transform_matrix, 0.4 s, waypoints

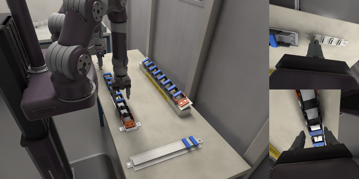R 278 16 64, 0 0 -100, -100 5 0, 64. L 258 461 51, 0 0 -100, 1 100 0, 3. Base. Camera 69 -694 658, 30 75 -59, 93 -36 2
right matrix: -0.052 -0.999 0.000 0.278 -0.999 0.052 -0.003 0.016 0.003 0.000 -1.000 0.064; gripper: 0.064
left matrix: -1.000 0.011 0.001 0.258 0.011 1.000 -0.001 0.461 -0.001 -0.001 -1.000 0.051; gripper: 0.003
base: 0.000 0.000 0.000

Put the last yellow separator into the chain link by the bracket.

right matrix: -0.463 -0.886 0.000 0.331 -0.886 0.463 -0.002 -0.085 0.002 -0.001 -1.000 0.076
left matrix: -0.967 0.256 -0.006 0.262 0.256 0.967 -0.001 0.378 0.005 -0.002 -1.000 0.093; gripper: 0.000
